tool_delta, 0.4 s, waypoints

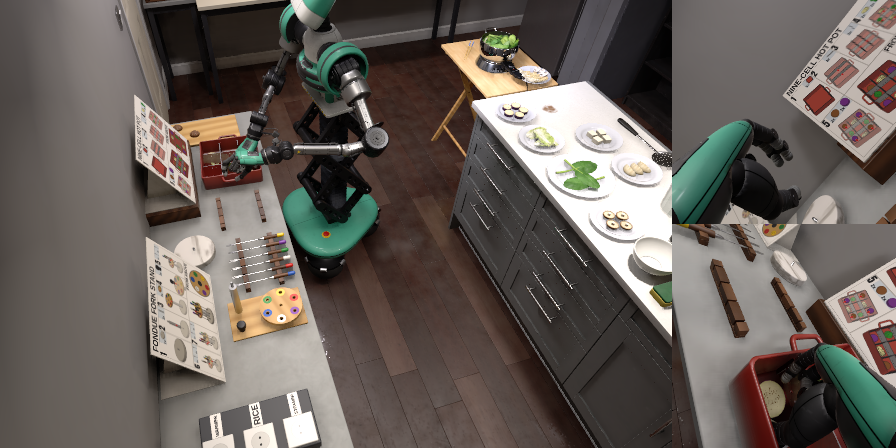R -367 1397 1587, -3 100 -4, -55 -5 -83, 34, tips 16 12 125, 16 77 126, 6 44 65, -10 42 57, -22 41 52. L -379 1202 1337, -60 74 -29, 78 63 -1, 31, tips 15 -24 124, 23 -70 125, 6 -70 125, -10 -40 66, -22 -38 59. Base. Camera 1435, 0 74 67, 100 0 0

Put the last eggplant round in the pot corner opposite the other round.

R500501485500500500501t499498499i500500500m500500500r500500500l500500500 L500500500500500500501t500500500i500500500m500501500r500500500l500500500 B500500500
